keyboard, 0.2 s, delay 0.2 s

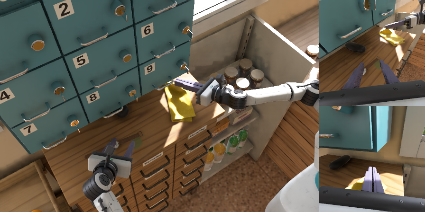R 63 1008 792, -81 25 52, 57 20 80, 2. L -141 985 502, 16 58 80, 98 0 -20, 55. Camera 1074, -1 83 56, 100 1 0

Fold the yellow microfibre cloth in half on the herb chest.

R> d5 f3 w4 k7 e1 j3 x2
